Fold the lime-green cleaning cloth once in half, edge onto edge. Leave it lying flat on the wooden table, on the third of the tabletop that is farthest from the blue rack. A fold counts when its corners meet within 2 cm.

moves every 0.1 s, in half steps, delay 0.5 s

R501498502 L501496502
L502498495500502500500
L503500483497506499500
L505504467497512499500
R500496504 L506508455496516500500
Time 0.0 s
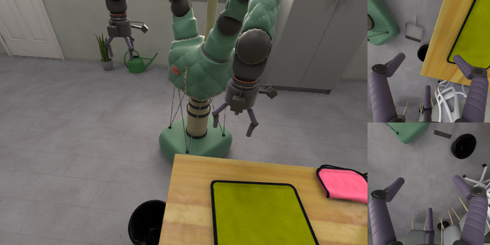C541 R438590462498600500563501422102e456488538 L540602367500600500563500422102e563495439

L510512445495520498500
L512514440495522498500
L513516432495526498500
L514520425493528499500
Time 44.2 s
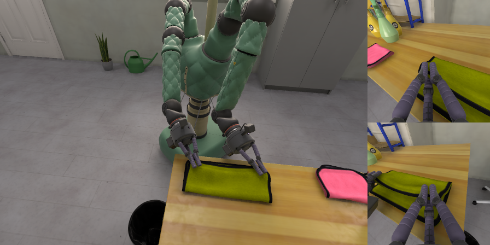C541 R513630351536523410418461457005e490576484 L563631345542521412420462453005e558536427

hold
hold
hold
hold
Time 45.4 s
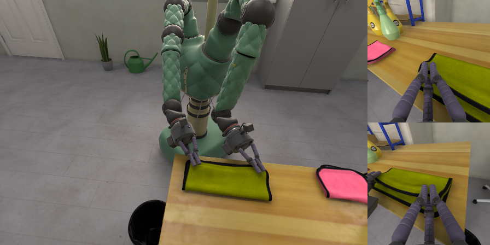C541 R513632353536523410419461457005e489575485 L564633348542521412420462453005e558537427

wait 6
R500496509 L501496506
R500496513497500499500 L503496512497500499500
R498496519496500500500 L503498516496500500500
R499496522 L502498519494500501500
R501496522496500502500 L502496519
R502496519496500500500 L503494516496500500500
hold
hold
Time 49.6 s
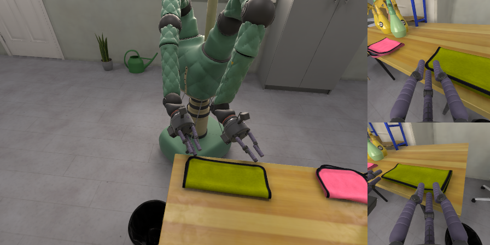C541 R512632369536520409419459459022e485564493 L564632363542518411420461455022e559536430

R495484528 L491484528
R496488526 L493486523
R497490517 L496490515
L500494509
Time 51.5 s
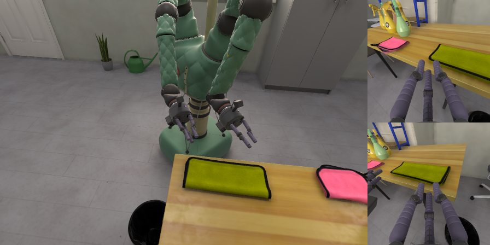C541 R510629380536520409419459459022e482556498 L561629374542518411420461455022e557533433

R492460545506500499540 L496460544505500498540
R492458545506500499535 L494456545506500499535
R493456543508500498500 L493454543506500499500
R494456540508500498500 L494454540506498499500
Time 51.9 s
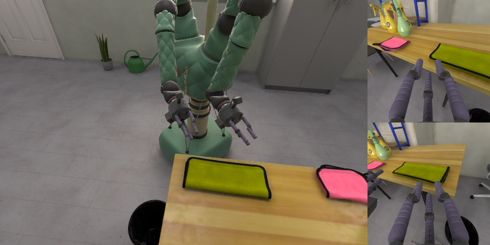C541 R509626384536521409418460458047e480550501 L560626379542519411420461454047e557529435

R496456535508498498500 L496454535506498499500
R496460530506498499500 L496460530506498499500
R497466523506500499500 L496468526506500499500
R499478516504500500500 L498480519
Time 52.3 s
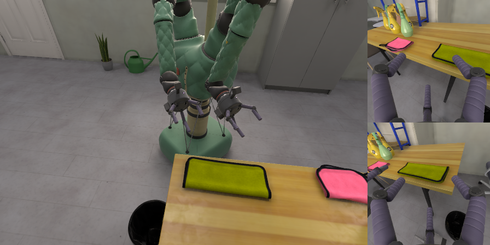C541 R508620391536524410418461457102e479543505 L559621386541522412420463453102e557523438

hold
L500494504
R501496502
hold
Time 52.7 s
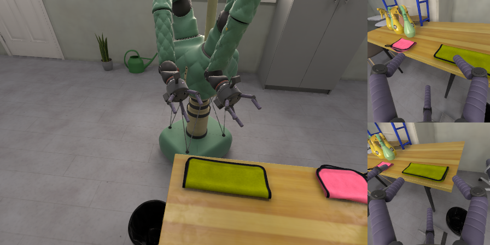C541 R507613397536528411418464455102e477532511 L558614392542526413420466451102e557513445

hold
hold
hold
hold
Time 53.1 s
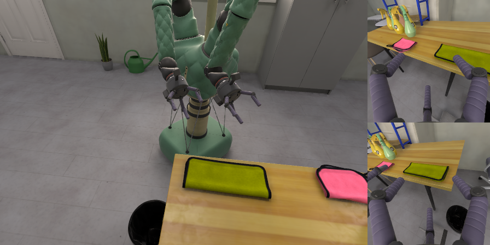C541 R507612398536529411418465455102e477531511 L558613393542526413420466451102e557512446

hold
hold
hold
hold
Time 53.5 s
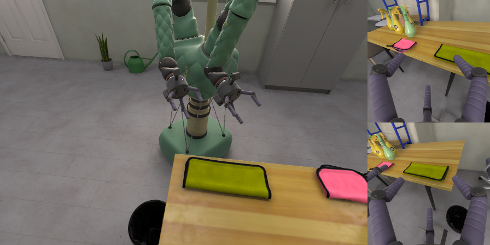C541 R507612398536529411418465455102e477531511 L558612393542526413420466451102e557512446

hold
hold
hold
hold
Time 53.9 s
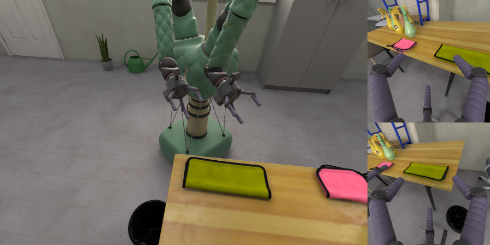C541 R507612398536529411418465455102e477531511 L558612393542526413420466451102e557512446

done
